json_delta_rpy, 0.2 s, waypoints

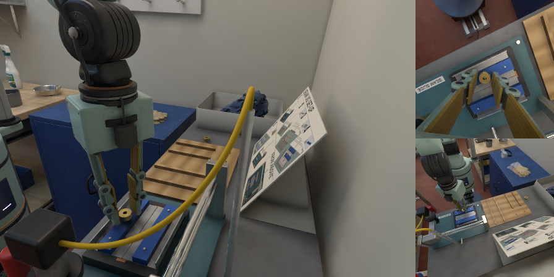R 638 -39 77, 0 0 -100, 55 84 0, 34. Camera 899 -373 439, -23 87 -44, 96 28 5

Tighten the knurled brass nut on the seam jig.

{"arm": {"position": {"x": -0.3, "y": -0.7, "z": -0.2}, "rotation": {"roll": 0.0, "pitch": 0.0, "yaw": 19.9}}}
